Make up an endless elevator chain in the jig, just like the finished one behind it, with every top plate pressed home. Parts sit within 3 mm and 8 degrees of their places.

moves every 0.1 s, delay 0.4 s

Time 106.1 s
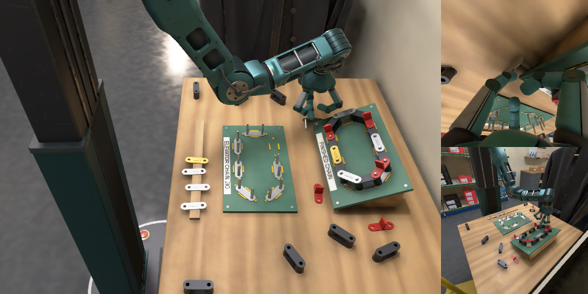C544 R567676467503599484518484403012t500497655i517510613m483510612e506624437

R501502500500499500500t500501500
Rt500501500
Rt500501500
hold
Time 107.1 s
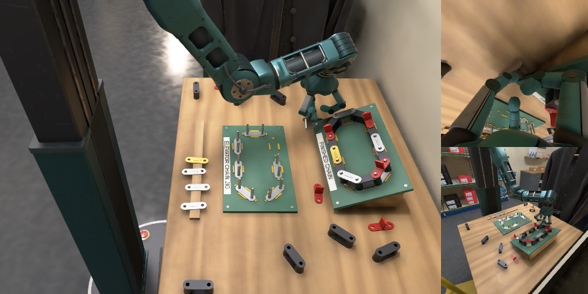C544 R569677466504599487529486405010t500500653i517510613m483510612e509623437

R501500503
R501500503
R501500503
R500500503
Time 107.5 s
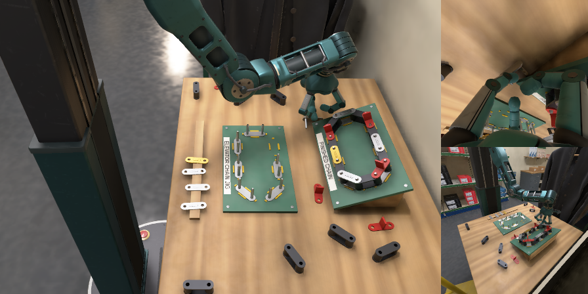C544 R569677467504599487529486405009t500500653i517510613m483510612e509623437

R500500503
R501500504
R501500503
hold
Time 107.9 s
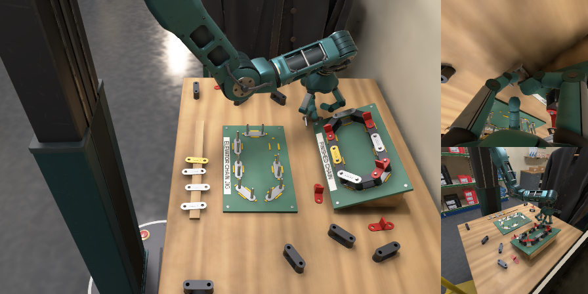C544 R569677468504599487529486405009t500500653i517510613m483510612e510622438

hold
hold
hold
hold
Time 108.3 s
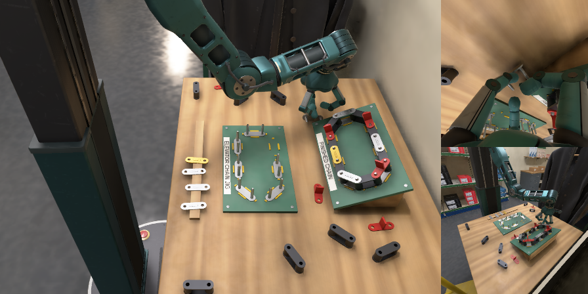C544 R569677470504599487529486405009t500500653i517510613m483510612e510622438

R500500501
hold
R500500502
R501500503
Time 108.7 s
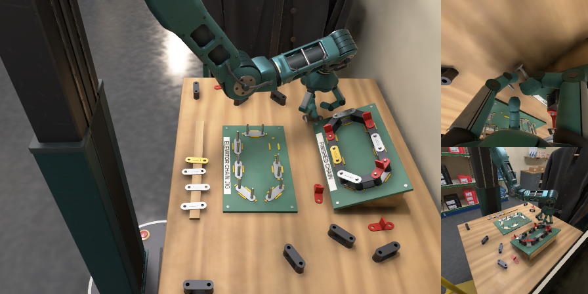C544 R569677470504599487529486405009t500500653i517510613m483510612e510622438

R501500503
R500501503
R500501503
R500501503
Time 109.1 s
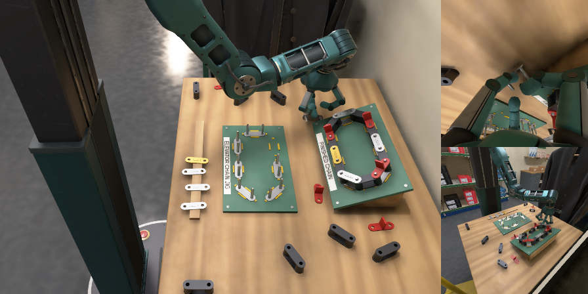C544 R569677470504599487529486405009t500500653i517510613m483510612e510622438

R500501503
R500502503
R500502503
R500502502
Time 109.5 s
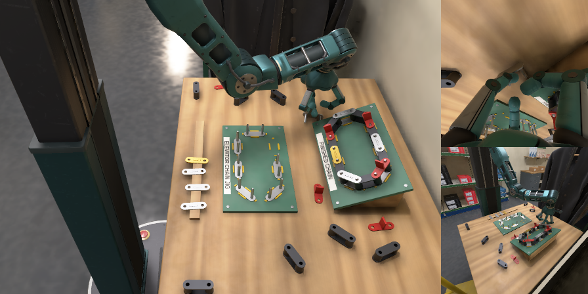C544 R569677472504599487529486405009t500500653i517510613m483510612e511621439

R500501502
R500501502
R500501502
hold
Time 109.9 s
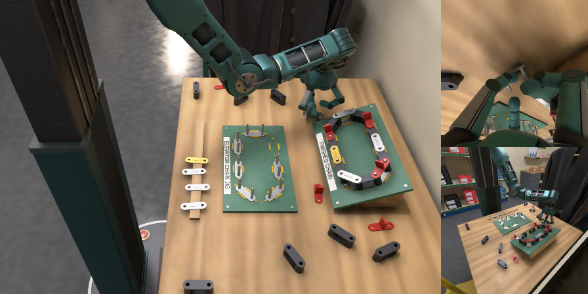C544 R569678473504599487529486405009t500500653i517510613m483510612e511621440

R500501501
hold
hold
hold
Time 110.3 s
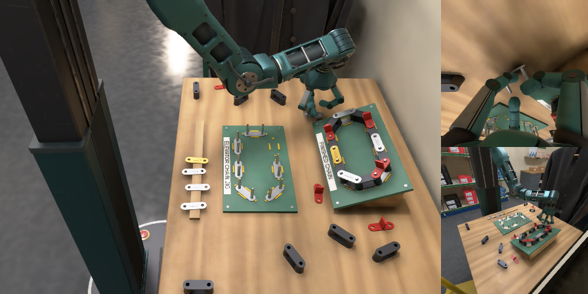C544 R569678474504599487529486405009t500500653i517510613m483510612e511621440

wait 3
R500501501
hold
R500501501
R500502501
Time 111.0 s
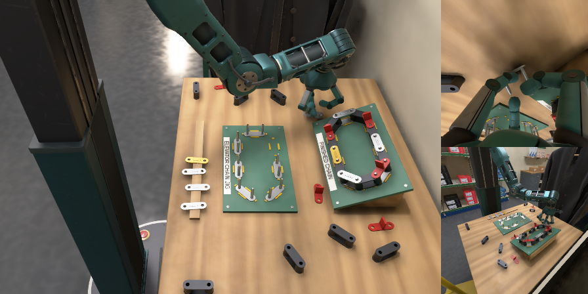C544 R569678474504599487529486405009t500500653i517510613m483510612e511621440

hold
hold
hold
R500500500
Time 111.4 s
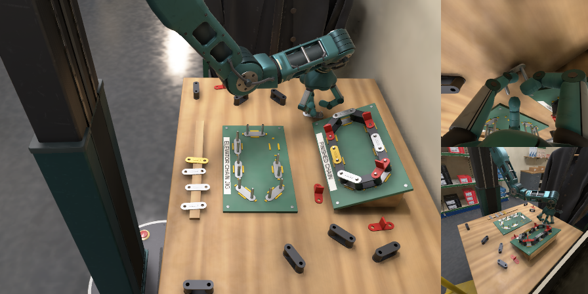C544 R569679474504599487529486405009t500500653i517510613m483510612e511621440

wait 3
R500498500
R500491500e500491500
R500483500e500482500
R500477500e500478500
R500476500e500479500
R500477500e500480500
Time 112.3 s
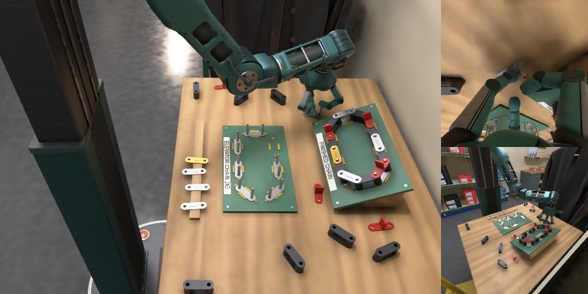C544 R569679474504599487529486405009t500500653i517510613m483510612e511621441

R500483500e500480500
R500492500
hold
hold
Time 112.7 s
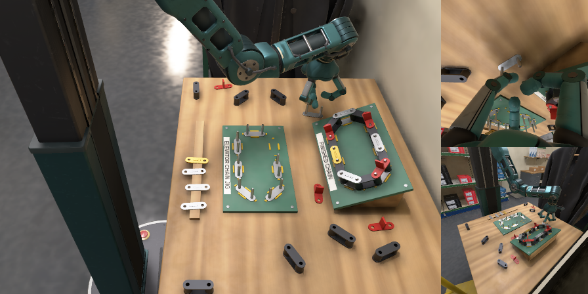C544 R569670474504599487529486405009t500500653i517510613m483510612e511613441

hold
hold
Rt500497501i501501503m499501503
Rt500480506i507504519m493504519
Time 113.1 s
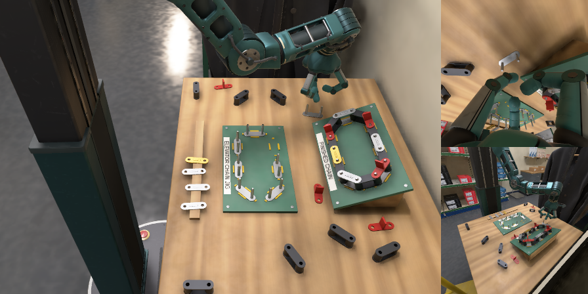C544 R569666474504599487529486405009t500500653i517510613m483510612e511607441

Rt500449508i527516537m473516537
Rt500430501i547527535m453527535
Rt500439493i544525519m456525519
Rm473516504
Rt500486495i512507499m489506500
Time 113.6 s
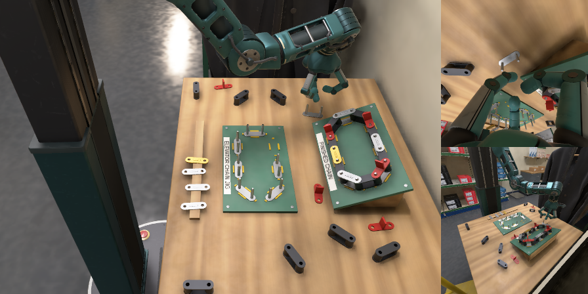C544 R569666474504599487529486405016t500494655i518511619m482511619e511608441

Ri507504499m493504499
hold
Rt500506499i496497499m504498499
R499500500500498500500t500512500i490494500m510494500
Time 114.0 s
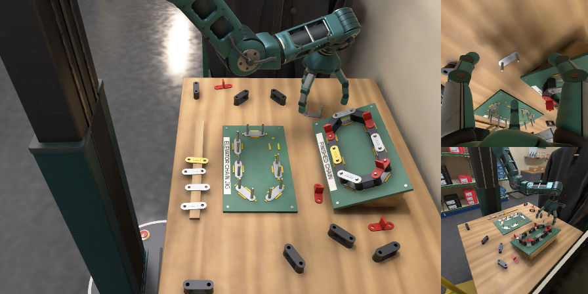C544 R569666474504599487529486405139t500420654i566538654m434538653e511608441

R499500501501496500500t500513500i491495500m510494500
R498500502501494500500t500509500i491495500m509495500
R497500502501492501500t500506500i491495500m509495500
R497500502501490501500t500504500i491495500m509495500
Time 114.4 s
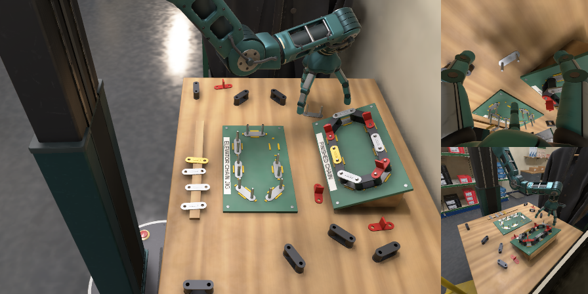C544 R569666474504599487529486405143t500420653i569540653m431540653e511608441

R497500502501489501500t500505500i491495500m509495500
R496500503501488501500t500506500i491495500m509495500
R496500503502487501500t500508500i491495500m510494500
R495500502502486501500t500508500i490494500m510494500
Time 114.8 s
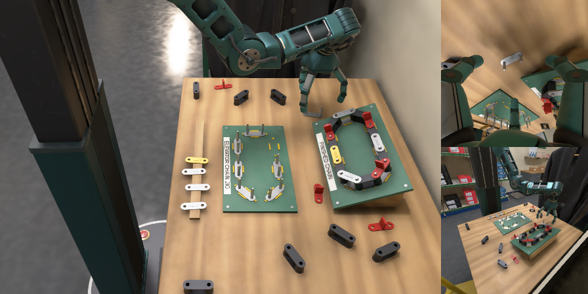C544 R568666475504599489539488409116t500432653i557533653m443533653e511607441

R496500502501487501500t500508500i490494500m510494500
R497500503501488501500t500508500i490494500m510494500
R497500503501489501500t500508500i489494500m511494500
R497499502501491501500t500509500i489494500m511494500
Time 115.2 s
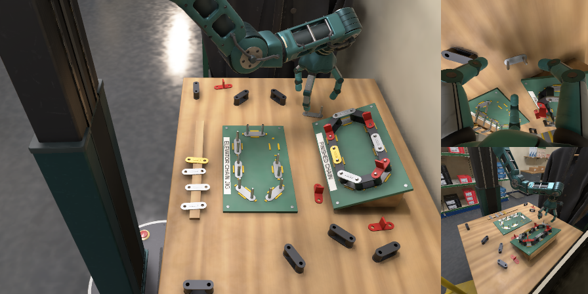C544 R567666476505599491553490416097t500439653i548528653m453527653e512607441

R497499502501493501500t500512500i489494500m511494500
R498500501501495501500t500512500i488493500m511493500
R499501500500497500500t500513500i488493500m511493500
R499503500t500513499i494497499m506497499
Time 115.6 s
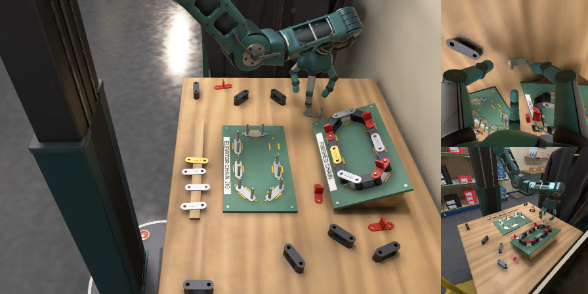C544 R566666478505600494568492427072t500449653i536521653m465520653e514606442

R499505500t500513499i495497499m505497499
R500508500t500512500
R500511500t500503499i492495497m508495497
R500513499t500500501i499499500m501500500
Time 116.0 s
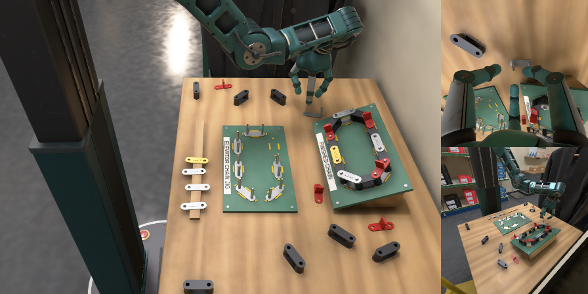C544 R565666478505600496573493432041t500464653i522513653m478513653e514605443

R500513499t500501500
R500512500t500510497i492495496m508496496
R500510500t500502500i501501501m499501501
R500508500t500501500i498499500m502499500
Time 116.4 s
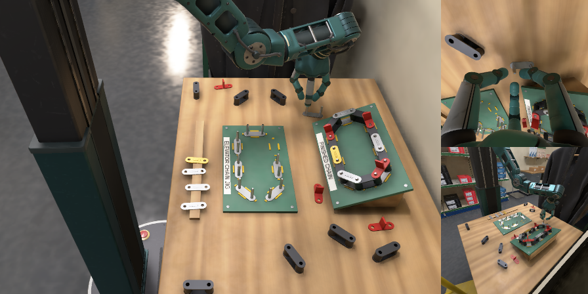C544 R565670478505600495574493433021t500477652i515509651m486508651e514605443

R501505500t500498502i505503503m495503503
R501503501i503502501
R500502501m497502501
hold
